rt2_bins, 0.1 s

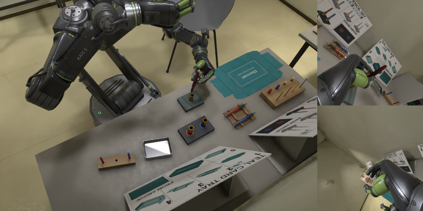R 412 -102 1267, 0 100 1, 100 0 0, 29, tips 15 25 124, 24 68 125, 6 69 125, -10 40 66, -21 39 60. L 489 -42 893, 1 -100 -3, -100 -1 7, 2, tips 16 -34 124, 16 -58 126, 6 -45 64, -10 -42 57, -21 -41 52. Base. Camera 714 -633 1640, -31 45 -84, 80 60 3

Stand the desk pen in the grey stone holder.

0 128 128 128 128 128 128 179 128 128 128 128 128 128 128 128 128 128 128 128 128 128 128 128 127 127 128 128 128 255 128 128 128 128 128 128 128 128 128 128 128 128 128 128 128 128 128 128
